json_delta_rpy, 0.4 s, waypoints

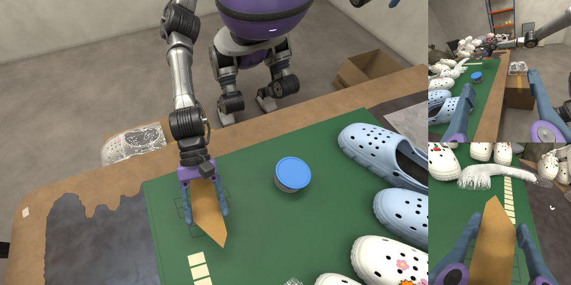R 757 -517 106, 82 -11 -57, -13 -99 0, 67. L 416 93 314, 20 -96 -19, -97 -22 11, 100. Camera 872 -514 601, -50 13 -86, 34 94 -5

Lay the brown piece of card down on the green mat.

{"right": {"position": {"x": -1.6, "y": -16.4, "z": 0.0}, "rotation": {"roll": -0.1, "pitch": -0.1, "yaw": -0.1}, "grip": 0.64}, "left": {"position": {"x": 0.1, "y": 0.1, "z": 0.0}}}
